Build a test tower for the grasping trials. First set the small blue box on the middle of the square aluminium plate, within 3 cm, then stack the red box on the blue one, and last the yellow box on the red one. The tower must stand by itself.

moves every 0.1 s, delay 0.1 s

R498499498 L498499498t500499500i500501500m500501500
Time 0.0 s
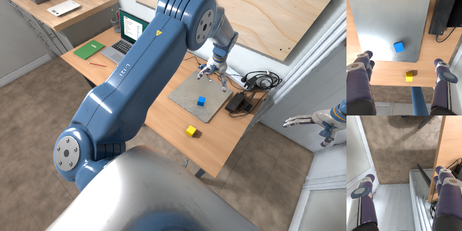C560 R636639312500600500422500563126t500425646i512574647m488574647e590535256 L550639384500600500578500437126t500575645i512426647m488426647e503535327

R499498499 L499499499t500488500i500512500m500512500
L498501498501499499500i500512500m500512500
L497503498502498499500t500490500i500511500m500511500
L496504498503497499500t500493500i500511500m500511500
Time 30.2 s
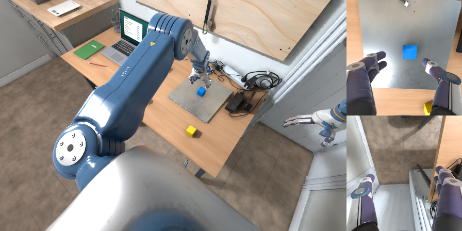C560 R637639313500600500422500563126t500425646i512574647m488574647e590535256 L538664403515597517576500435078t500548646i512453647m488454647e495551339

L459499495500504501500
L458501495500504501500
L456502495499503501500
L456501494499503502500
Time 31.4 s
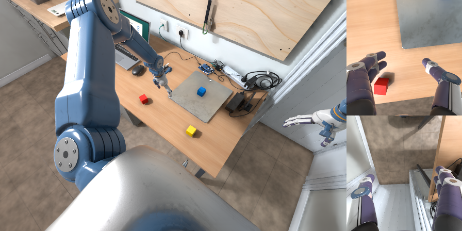C560 R637639313500600500422500563126t500425646i512574647m488574647e591535256 L486667395516598511564498423078t500548646i512453647m488454647e449543346

L459498490500503502500
L462497490499503502500
L466497490499503502500
L469497490500503502500
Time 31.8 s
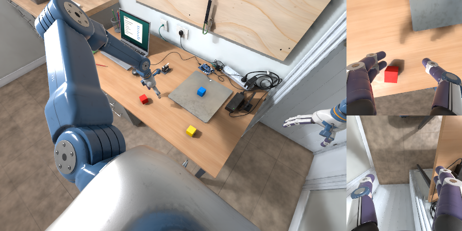C560 R637639313500600500422500563126t500425646i512574647m488574647e591535256 L471668394516598510560499420078t500548646i512453647m488454647e429547343

L472497490500502501500
L475496490499501501500
L479495491499501501500
L484495491
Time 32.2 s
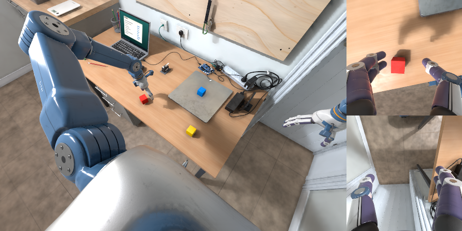C560 R637639313500600500422500563126t500425646i512574647m488574647e591535256 L461668392515598509558499418078t500548646i512453647m488454647e416553338

L488495491500501501500
hold
hold
hold
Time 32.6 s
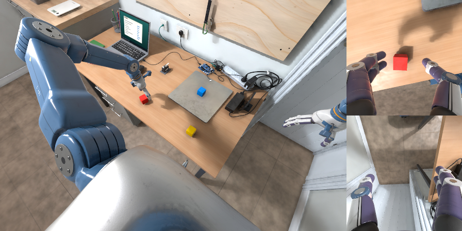C560 R637639313500600500422500563126t500425646i512574647m488574647e591535256 L459669392515599509557499418078t500548646i512453647m488454647e412555336

hold
hold
L494493492
hold
hold
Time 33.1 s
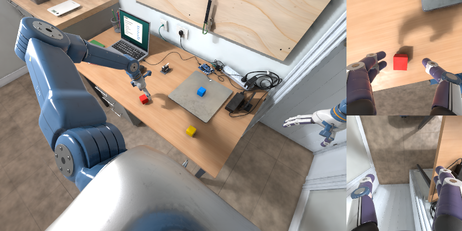C560 R637639313500600500422500563126t500425646i512574647m488574647e591535256 L459669392514599509557499418078t500548646i512453647m488454647e412555336

hold
L493495491
L492495491
L491496491
L490497491
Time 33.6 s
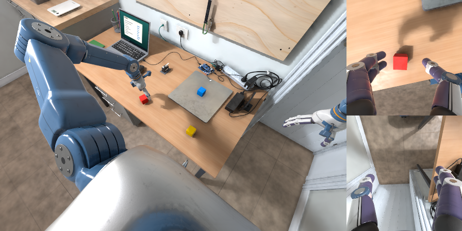C560 R637639313500600500422500563126t500425646i512574647m488574647e590535256 L458669392514599509557499418078t500548646i512453647m488454647e411556335

L489497491
L489497491
L490497491
L490497491
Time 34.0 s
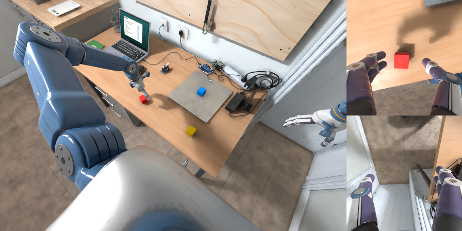C560 R637639313500600500422500563126t500425646i512574647m488574647e591535256 L456670391514599509557499418078t500548646i512453647m488454647e409557335

L490497491
L490497491
L491497492
L492498492
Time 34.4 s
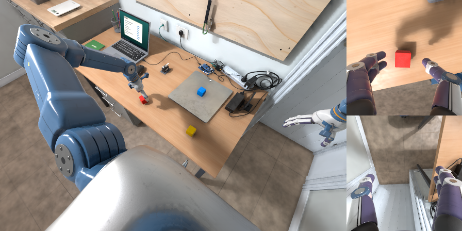C560 R637639313500600500422500563126t500425646i512574647m488574647e591535256 L454672391514599509557499418078t500548646i512453647m488454647e409558334

L492499491
L493499492
L493498492
L493498492
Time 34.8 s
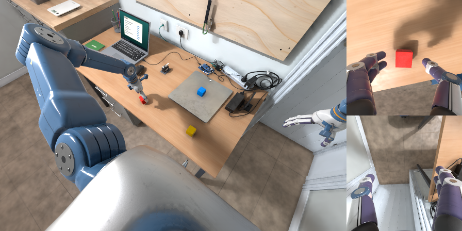C560 R637639313500600500422500563126t500425646i512574647m488574647e591535256 L453674391515599509557499418078t500548646i512453647m488454647e411558336

L494499492
L495499492501500500500
L496499492
L495499492
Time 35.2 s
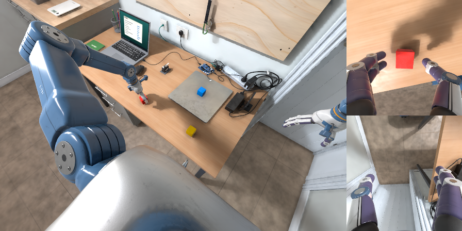C560 R637639313500600500422500563126t500425646i512574647m488574647e591535256 L453676391515598510557500418078t500548646i512453647m488454647e413558337

L495499493
L496499492
L496499493
L496499493
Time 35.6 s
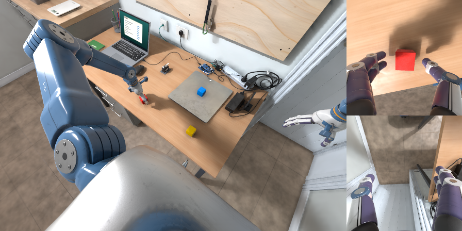C560 R637639313500600500422500563126t500425646i512574647m488574647e591535256 L453679391515598510557500418078t500548646i512453647m488454647e416557339

L497498493
L497498492
L496497492
L496495493
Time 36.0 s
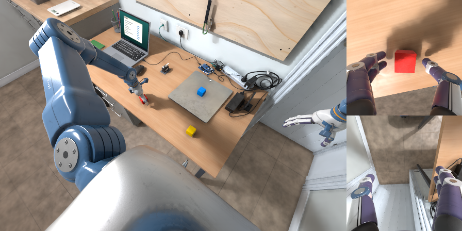C560 R637639313500600500422500563126t500425646i512574647m488574647e591535256 L453681391515598510557500418078t500548646i512453647m488454647e419557341

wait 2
Lt500497500i500502500m500502500
Lt500494500i500505500m500505500
Lt500495500
Lt500495500i500505500m500505500
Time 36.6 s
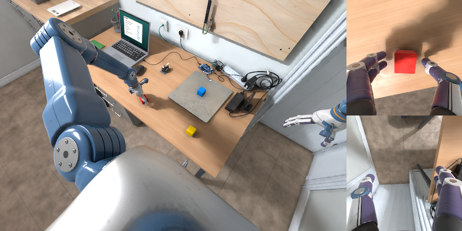C560 R637639313500600500422500563126t500425646i512574647m488574647e591535256 L452682391515598510557500418073t500545646i512455647m488455647e419558341

Lt500496500i500505500m500505500
Lt500495500i500505500m500505500
Lt500495500i500505500m500505500
Lt500495500i500505500m500505500
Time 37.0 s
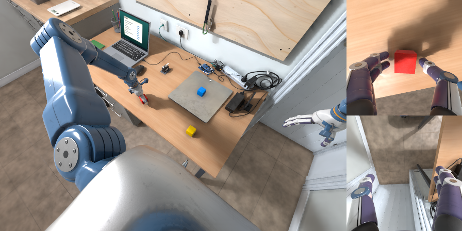C560 R637639313500600500422500563126t500425646i512574647m488574647e591535256 L452682391515598510557500418062t500540646i512461647m488461647e419558341

Lt500495500i500505500m500505500
Lt500495500i500505500m500505500
Lt500495500i500505500m500505500
Lt500495500i500505500m500505500
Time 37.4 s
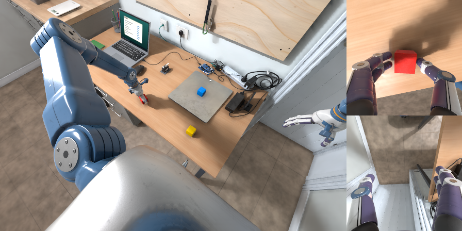C560 R637639313500600500422500563126t500425646i512574647m488574647e591535256 L452682391515598510557500418050t500534646i512467647m488467647e419558341

Lt500495500i500505500m500505500
Lt500495500i500505500m500505500
Lt500495500i500505500m500505500
Lt500499500i500505500m500502500
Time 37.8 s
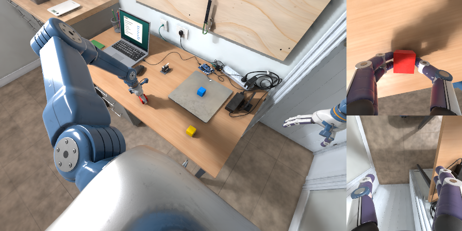C560 R637639313500600500422500563126t500425646i512574647m488574647e591535256 L452682391515598510557500418038t500528646i512472647m488473647e419558341

Lt500496499i500503499m500503499
Lt500491497i500506498m500506498
Lt500485495i500509497m500510497
hold
Li500510497
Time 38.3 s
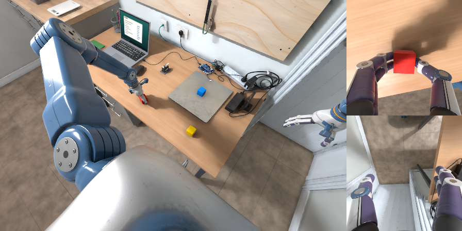C560 R637639313500600500422500563126t500425646i512574647m488574647e591535256 L452682391515598510557500418035t500526645i512474647m488474646e419558341

Lm500510497
hold
hold
L497492493
L497490493
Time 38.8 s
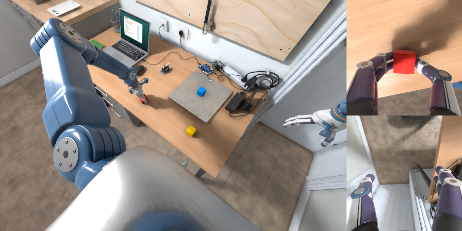C560 R637639313500600500422500563126t500425646i512574647m488574647e591535256 L452682391515598510557500418035t500526645i512474646m488474646e419558341

L497487492
L497484492
L497481492
L498477492
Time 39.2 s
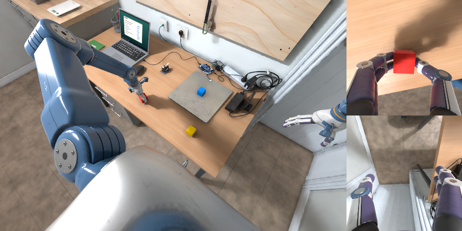C560 R637639313500600500422500563126t500425646i512574647m488574647e591535256 L453678391515598510557500418035t500526645i512474646m488474646e416557339

L501476492
L505476492499499501500
L511478493499498501500
L517482494500498500500
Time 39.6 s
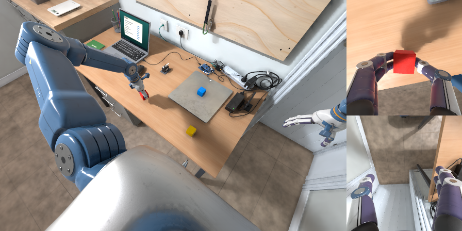C560 R637638313500600500422500563126t500425646i512574647m488574647e591535256 L457671391514599510558500418035t500526645i512474646m488474646e411557335

L522487496500497500500
L525490497500497500500
L528491498500497500500
L530492497500497500500
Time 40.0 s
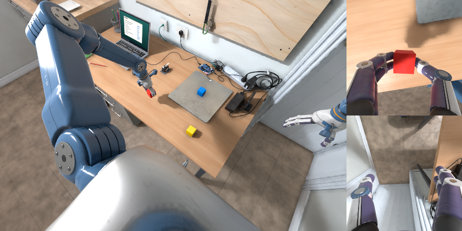C560 R637639313500600500422500563126t500425646i512574647m488574647e591535256 L468667393513599511561500421035t500526645i512474646m488474646e423549341

L531492498501496500500
L532493499501496500500
L533492500500496499500
L534492500500496499500
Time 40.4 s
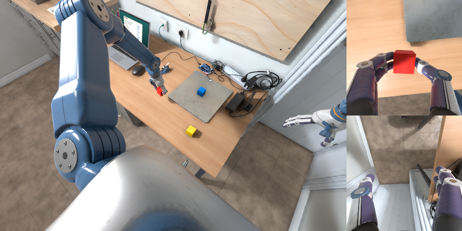C560 R637639313500600500422500563126t500425646i512574647m488574647e591535256 L484666395512599512566501424035t500526645i512474646m488474646e443542345

L534492501501496500500
L534493502501496500500
L535493503501496500500
L536493503500496500500
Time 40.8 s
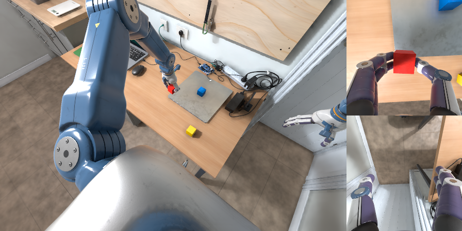C560 R637639313500600500422500563126t500425646i512574647m488574647e590535256 L501664397512598513570501429035t500526645i512474646m488474646e462540346

L535493503500496499500
L535494502501496499500
L534494502501495499500
L532495502500496500500
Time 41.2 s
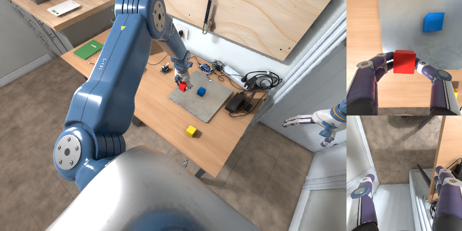C560 R637639313500600500422500563126t500425646i512574647m488574647e590535256 L518662399511598514574501433035t500526645i512474646m488474646e478541343

L530495502500496500500
L530495503501496500500
L527495503
L526496502500498499500
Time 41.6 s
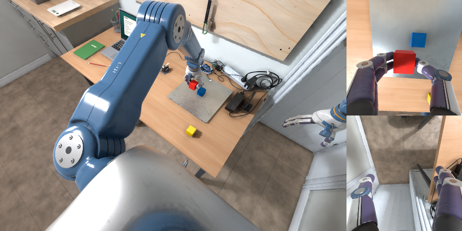C560 R637639313500600500422500563126t500425646i512574647m488574647e590535256 L532660401510598515578502437035t500526645i512474646m488474646e490545340

L524498501
L520501500
L514506498500500500500
L507512496
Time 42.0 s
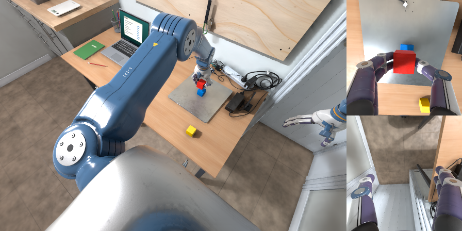C560 R637639313500600500422500563126t500425646i512574647m488574647e590535256 L543661402510598514578501438035t500526645i512474646m488474646e497551338

L501513496500500500500
L497513495
L495510494
L494507494499500501500
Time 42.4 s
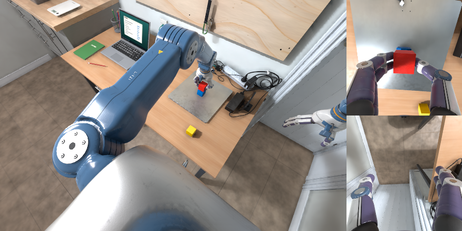C560 R637639313500600500422500563126t500425646i512574647m488574647e590535256 L545666403510598514578501438035t500526645i512474646m488474646e500557337

L494504494499500501500
hold
hold
hold
hold
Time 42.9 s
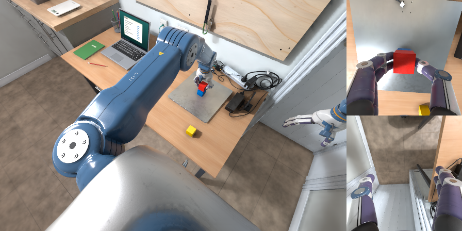C560 R637639313500600500422500563126t500425646i512574647m488574647e591535256 L546667404511598515578501438035t500526645i512474646m488474646e500559338

hold
L492504490
L492505490
hold
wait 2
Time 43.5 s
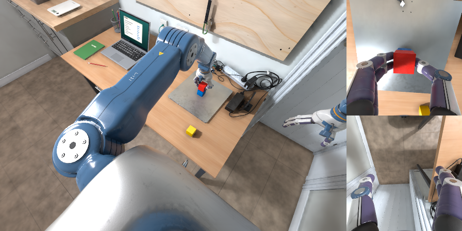C560 R637639313500600500422500563126t500425646i512574647m488574647e591535256 L546667403511598515578501438035t500526645i512474646m488474646e500559338

L493504490
L493505490
L493506490
L493506490
L493505490
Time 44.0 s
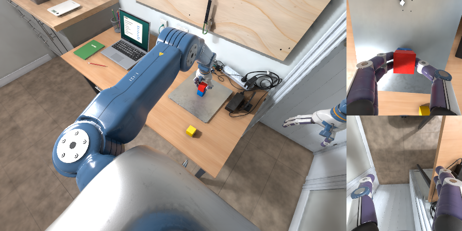C560 R637639313500600500422500563126t500425646i512574647m488574647e591535256 L545668403510598515578501438035t500526645i512474646m488474646e500560338

L493505490
L493505490
L493506491
L493506491
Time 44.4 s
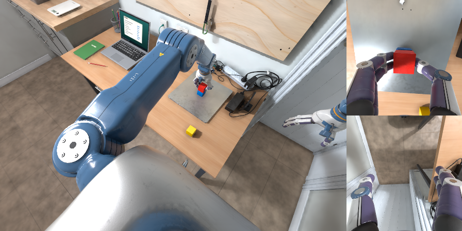C560 R637639313500600500422500563126t500425646i512574647m488574647e591535256 L545669403510598515578501438035t500526645i512474646m488474646e500560338

L493506491
L492506490
L493503491
L493503490
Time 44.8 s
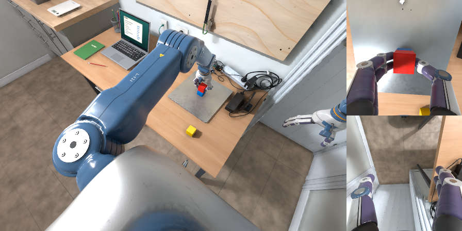C560 R637639313500600500422500563126t500425646i512574647m488574647e591535256 L546669403511598515578501438035t500526645i512474646m488474646e500561338

hold
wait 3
Lt500488497m500510498
Lt500494499i500505499m500505499
L492503490t500501500i500499500m500499500
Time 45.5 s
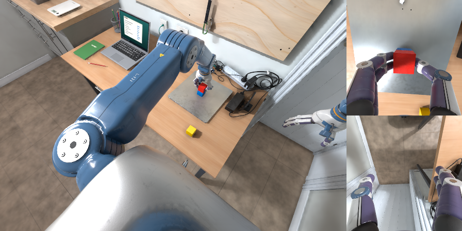C560 R637639313500600500422500563126t500425646i512574647m488574647e591535256 L546669403511598515578501438035t500526645i512474646m488474646e500561338

Lt500502500i500497500m500498500
Lt500504500i500496500m500496500
L493504491t500510500i500490500m500490500
Li500492500
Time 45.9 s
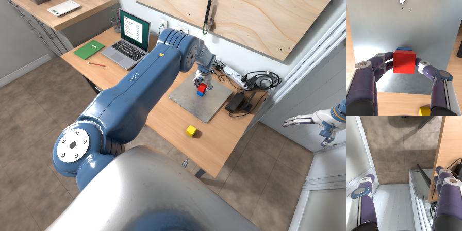C560 R637639313500600500422500563126t500425646i512574647m488574647e591535256 L545669403511598515578501438042t500530645i512470646m488471646e500560338

Lm500494500
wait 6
L493503491
hold
hold
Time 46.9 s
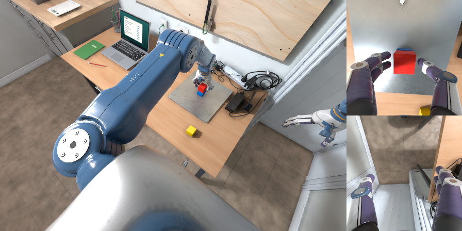C560 R637639313500600500422500563126t500425646i512574647m488574647e591535256 L545669403511598515578501438057t500538645i512464646m488463646e500561338

L493503490t500501500i500498500m500499500
L493500491t500510500i500489500m500490500
L493497491
L493493491m500492500
L494489491i500497500
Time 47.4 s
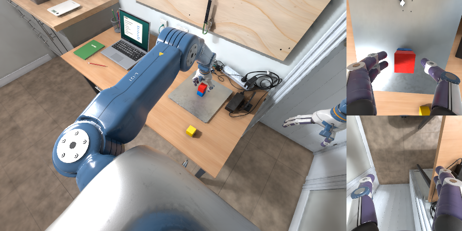C560 R637639313500600500422500563126t500425646i512574647m488574647e590535256 L545667403511598515578501438074t500546645i512455647m488455646e500559338

L494483491
L494479490499500501500
L493478484500500500500
L490484474
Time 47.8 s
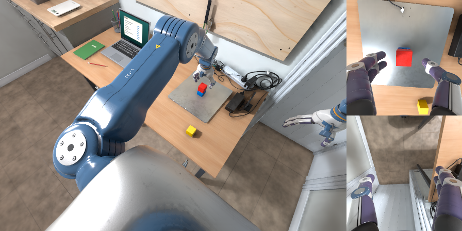C560 R637639313500600500422500563126t500425646i512574647m488574647e590535256 L546658403511598516578501438077t500548645i512453647m488454646e499552337

L488492467500499501500
L488498465501499501500
L488501463
L487503460501500500500
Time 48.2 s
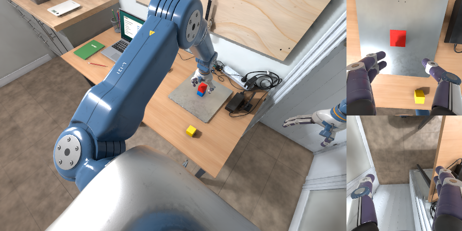C560 R637639313500600500422500563126t500425646i512574647m488574647e591535256 L541656389510598516579502438077t500548645i512453647m488454646e498539333

L487503460501499500500
L487504460501499500500
L486504459501500500500
L486504460501500500500
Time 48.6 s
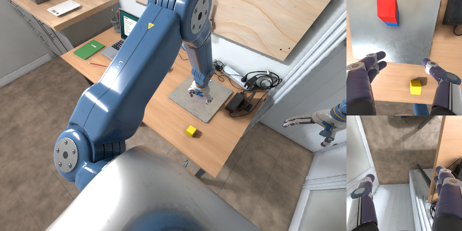C560 R637639313500600500422500563126t500425646i512574647m488574647e591535256 L536658372511598518579503439077t500548645i512453647m488453646e500530327

L486504460502499500500
L486505461
L484505467501500499500
L487504474
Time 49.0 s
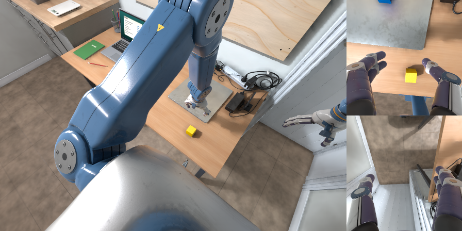C560 R637639313500600500422500563126t500425646i512574647m488574647e590535256 L531660355511597521579504439077t500548645i512453647m488453646e506526318

L492503477501500498500
L493503475501500498500
L490504471501500498500
L490507471499500498500
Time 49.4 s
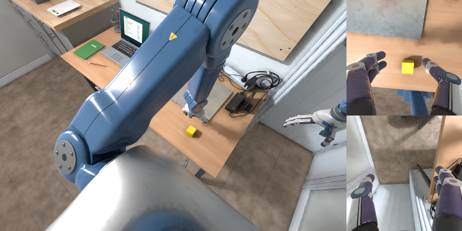C560 R637639313500600500422500563126t500425646i512574647m488574647e591535256 L528661344513596523580504440077t500548645i512453647m488453646e512525310

L492510476
L495513485497500500500
L498514493496500501500
L499512497496501501500
